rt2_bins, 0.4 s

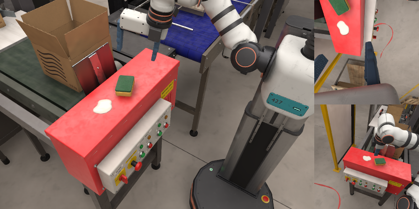R 286 -404 1279, 5 -17 -99, -35 92 -17, 96. Camera 786 -61 1708, -58 -37 -73, -55 83 1

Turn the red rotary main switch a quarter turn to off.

0 180 81 90 84 136 206 0
